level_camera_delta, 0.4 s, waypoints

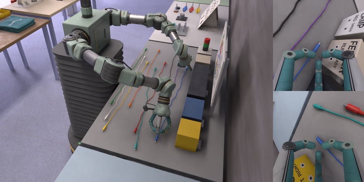R 114 861 747, -16 81 -57, 21 59 78, 19, tips 0 -17 133, 15 9 133, -15 9 132. L 369 859 1363, 36 81 47, 50 -59 64, 19, tips 0 17 133, 15 -8 132, -15 -8 132. Base. Camera 896, 0 62 78, 100 -1 0

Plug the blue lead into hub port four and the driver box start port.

R498529495500498500501t500500500i500500500m500500500 L504531510499501500501t500500500i500500500m500500500 B500500500
